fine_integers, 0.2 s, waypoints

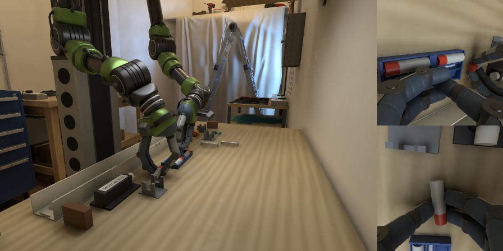R 387 -317 17, 0 -7 -100, -99 -14 1, 9, tips 0 -14 145, 12 12 146, -12 12 146. L 399 -202 43, 0 -62 -78, 0 -78 62, 0, tips 0 5 144, 12 2 144, -12 1 143. Base. Camera 632 -768 246, -33 92 -22, 94 34 0
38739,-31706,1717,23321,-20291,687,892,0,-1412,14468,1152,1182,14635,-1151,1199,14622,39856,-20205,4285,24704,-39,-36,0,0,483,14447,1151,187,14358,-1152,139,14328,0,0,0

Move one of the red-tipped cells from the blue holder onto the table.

38810,-31722,1519,23316,-20291,675,0,0,-1112,14368,1151,882,14535,-1152,949,14572,39691,-20219,3737,24782,-36,-70,59,0,-19,14247,1152,-1,14463,-1151,-51,14436,-3,-9,1
